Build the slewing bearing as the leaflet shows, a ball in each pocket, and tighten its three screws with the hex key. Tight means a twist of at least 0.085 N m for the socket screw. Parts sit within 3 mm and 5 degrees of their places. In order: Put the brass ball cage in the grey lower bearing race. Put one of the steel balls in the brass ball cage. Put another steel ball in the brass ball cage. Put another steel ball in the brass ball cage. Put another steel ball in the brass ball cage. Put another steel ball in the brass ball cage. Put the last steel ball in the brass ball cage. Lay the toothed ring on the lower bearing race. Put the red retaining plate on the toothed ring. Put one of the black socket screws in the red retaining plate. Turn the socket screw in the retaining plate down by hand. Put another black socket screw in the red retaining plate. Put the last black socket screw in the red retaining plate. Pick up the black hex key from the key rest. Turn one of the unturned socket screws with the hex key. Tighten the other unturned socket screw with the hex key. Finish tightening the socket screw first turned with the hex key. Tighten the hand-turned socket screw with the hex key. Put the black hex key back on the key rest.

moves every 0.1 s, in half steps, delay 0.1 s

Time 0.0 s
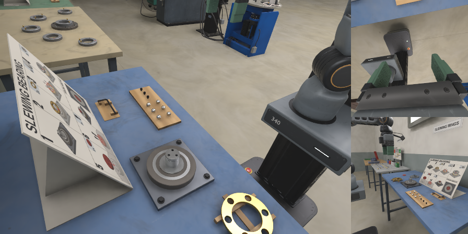C539 R534542420500600500445500583094e618490407

hold
B504500500
B515500500
B530500500
B544500501
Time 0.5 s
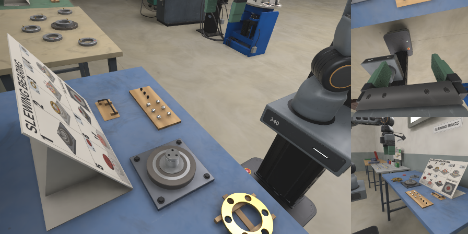C539 R532541418500600500445500583094e616490405

B554500501
B560500501
B560500501
B558500501
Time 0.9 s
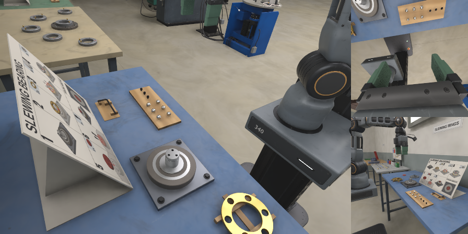C539 R512542404500600500445500583094e599490394

B551500501
B540500501
B525500500
B511500500
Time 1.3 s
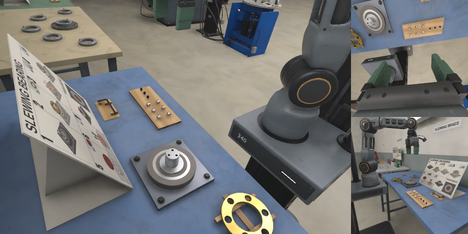C539 R496542393500600500444500583094e581490382

hold
hold
hold
R500502498
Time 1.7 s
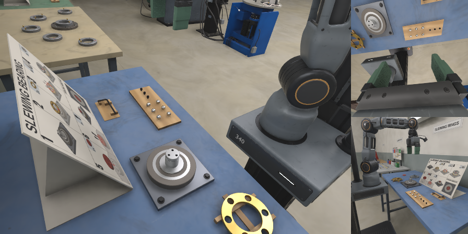C539 R495542393500600500444500583094e579490380

R509508489
R518516473
R527530454
R536542440
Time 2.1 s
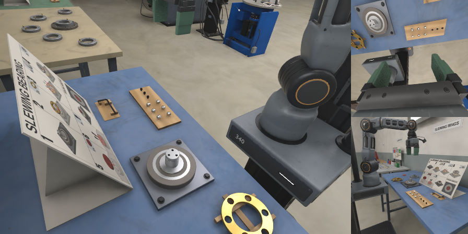C539 R497544389500600500444500583094e581490380

R545548433
R547550429
R549548427
R547546427
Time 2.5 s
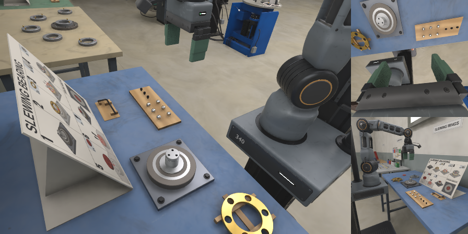C539 R506554375500600501444499583094e589489379

R547546427
R545550427
R545552427
R546552425
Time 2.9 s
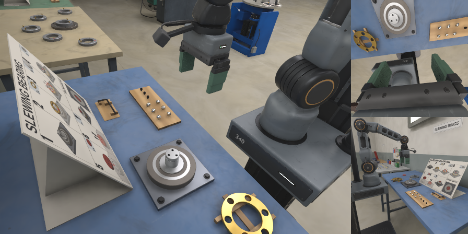C539 R516565360500600501444499583094e594489380

R546552425
R546552425
R546550425
R546550425
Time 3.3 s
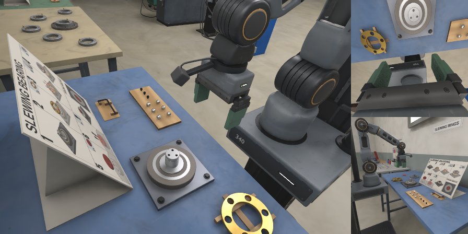C539 R526575344500600501444499583094e594489381

R544550425
R541548427
R537542436
R532534448
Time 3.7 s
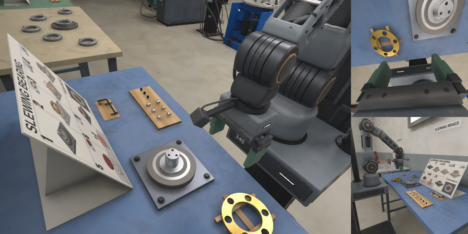C539 R535586329500600501444499583094e588489377

R523526464
R514518475
R505508488
R502502496
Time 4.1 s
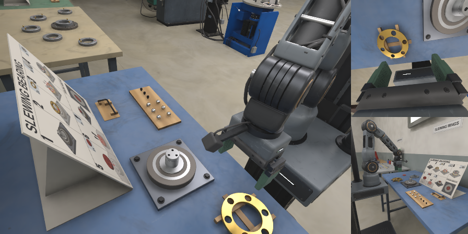C539 R540591322500600500444500583094e584489373

R500500500
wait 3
R502502500502496500500
R504504498506488498495
R506508498512480499500
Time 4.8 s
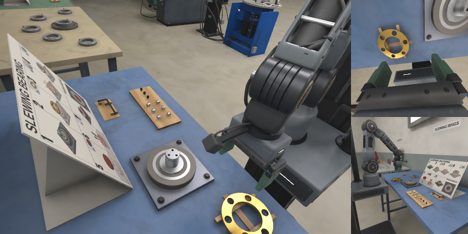C539 R540591322500600501444500583094e584490372

R508512499516474499491
R512514499518468497500
R510514499518466497496
R510514499518466497500
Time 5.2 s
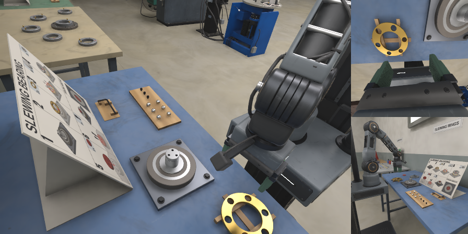C539 R542593321500599511430492571085e582490368

R510514499518466497496
R508514499518466497500
R508514499516466499496
R508514499518466499500
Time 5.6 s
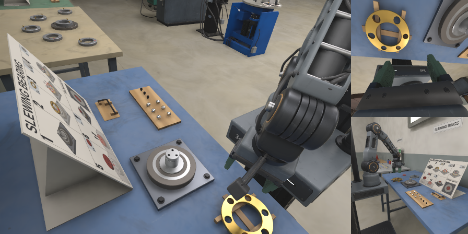C539 R544596321498597524414486549077e579491362

R508514501518466497496
R508514499518466497500
R510512499518466497496
R510512499518466497500
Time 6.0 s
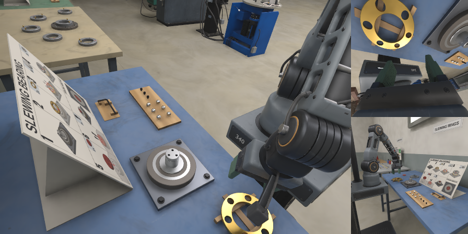C539 R545599321491593535405482524069e578493357

R510514499518466497496
R510514497518466499500
R508512497518466499496
R508512497518466497500
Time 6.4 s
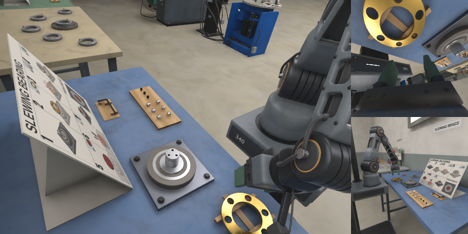C539 R547602320483588544402482497061e578495351

R508512497518466497496
R508512497518466497500
R506512496518466497496
R506514496518466499500
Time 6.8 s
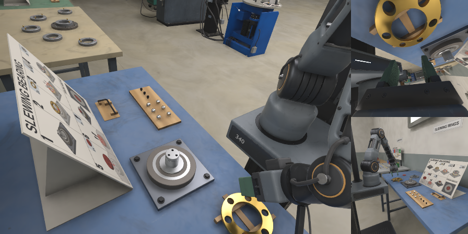C539 R549604320472582550405486471053e579497345

R508514497518466499496
R508512497518466497500
R508512497518468497500
R508510497514472499500
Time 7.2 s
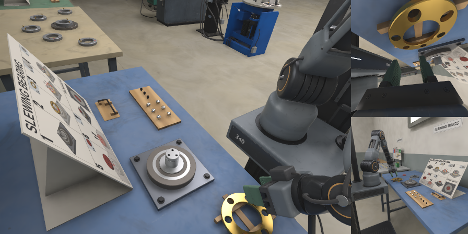C539 R551607319460576552416493447045e581500340

R506510496512476499497
R504506498508484499500
R502506498506490498500
hold
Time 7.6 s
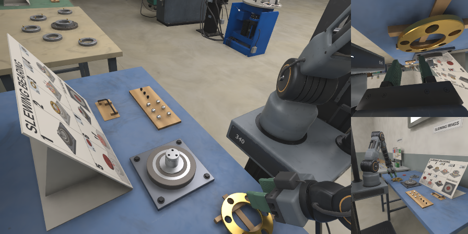C539 R552609318452571551426499433042e583502337

hold
hold
R500502500
R500508502500500500503
R500514502
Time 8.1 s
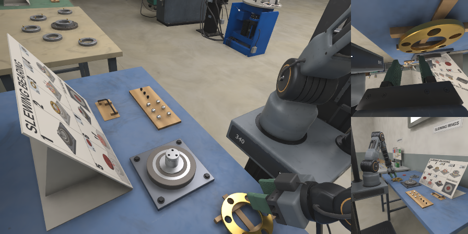C539 R552610318451571551427500431042e583502336

R500518502500500500496
R500522502
R500522504500500500494
R500518504
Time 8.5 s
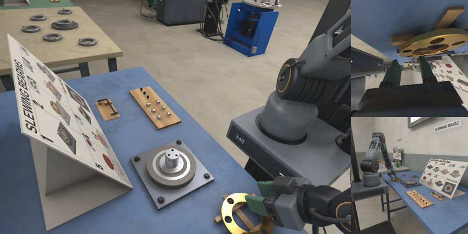C539 R552613318451571551427500431045e583504333

R500516504
R500512502
R500508500
hold
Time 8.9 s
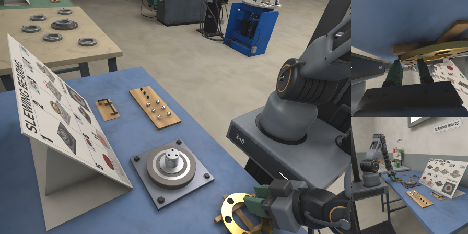C539 R552617319451571552427500431036e582506331

hold
R500500500500500500464
hold
hold
hold
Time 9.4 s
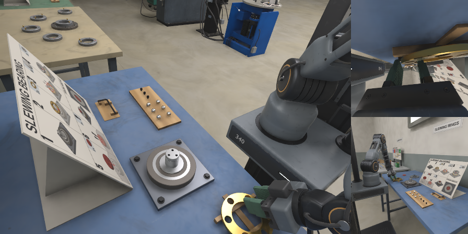C539 R552617319451571552427500431031e582506330

hold
hold
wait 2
R498486502
R498472504
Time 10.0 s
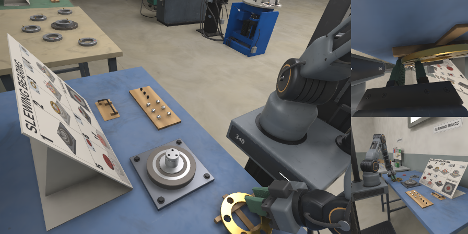C539 R552617319451571552427500431025e582506330

R498454506
R495442508
R481440517498504502500
R464446529500506502500
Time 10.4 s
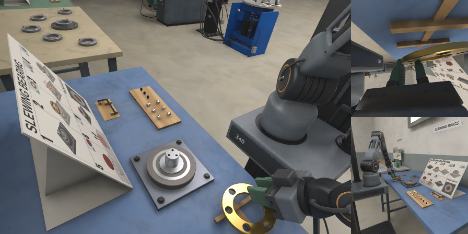C539 R551607320452571552427500431025e583501337

R451456537500506500500
R445464538500506500500
R441478540500506502500
R437490538500506502500
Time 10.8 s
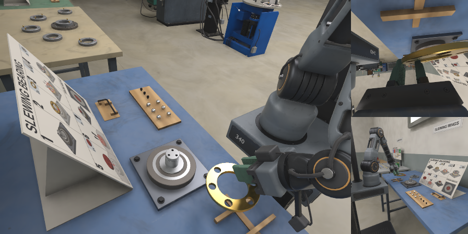C539 R541599328455571554424501435025e580496348

R433498537500508502500
R429500539500508502500
R429500541500508502500
R429498539500506502500
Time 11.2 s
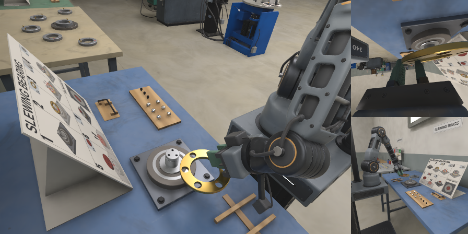C539 R527599337458571557420501440025e575495352

R435496537500506502500
R443496540500506502500
R459502535498506502500
R474506528
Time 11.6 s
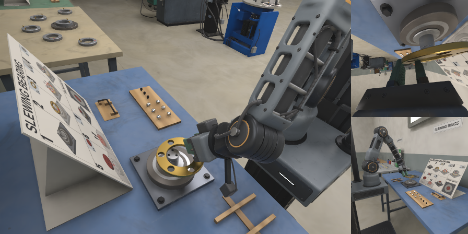C539 R514599345461571559417501444025e569496354

R485510517
R491512509500500502500
R496508506
hold
